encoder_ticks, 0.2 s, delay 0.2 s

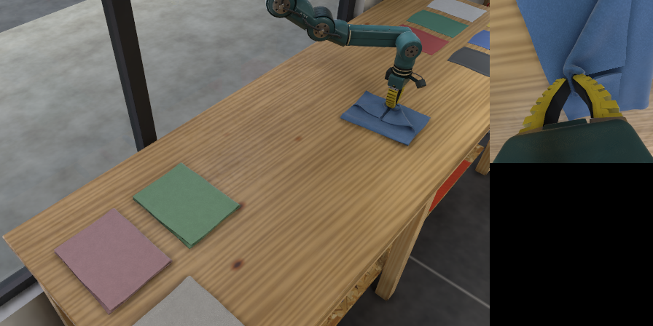R joints -43 -12 55 43 0 -88 38, 325 217 26, -1 -2 -100, 8 -100 2, 5. Torso joints 495. Base. Camera 834 -1114 1026, -49 52 -70, 74 68 -1
1559,1916,2677,2537,2043,1051,2485,5,495,0,0,2048

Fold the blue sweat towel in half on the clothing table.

1559,1923,2670,2532,2050,1059,2484,45,495,0,0,2048
